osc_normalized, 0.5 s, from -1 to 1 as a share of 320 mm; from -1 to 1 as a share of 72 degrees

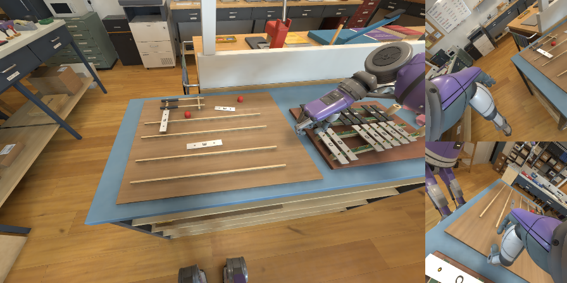R 422 -351 69, -6 -1 -100, -2 100 -1, 16, tips 17 25 106, 17 69 107, 6 43 74, -10 40 66. L 352 444 262, 0 0 -100, -100 0 0, 96, tips 15 12 123, 21 -106 124, 4 -106 125, -13 -107 122. Base. Head -8 52. Camera 171 -11 411, 61 -9 -79, -14 -99 0

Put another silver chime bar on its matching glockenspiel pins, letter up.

[0.155, 0.400, -0.015, 0.002, -0.018, -0.017, 0.67, 0.000, 0.000, 0.000, 0.000, 0.000, 0.000, 0.000, 0.000, 0.000, 0.000, 0.000, 0.000, 0.000, 0.000, 0.000, 0.000, 0.000, 0.000, -1.00, 0.000, 0.000, 0.000, 0.000, 0.000, 0.000, 0.000, 0.000, 0.000, 0.000, 0.000, 0.000, 0.000, 0.000, 0.000, 0.000, 0.000]
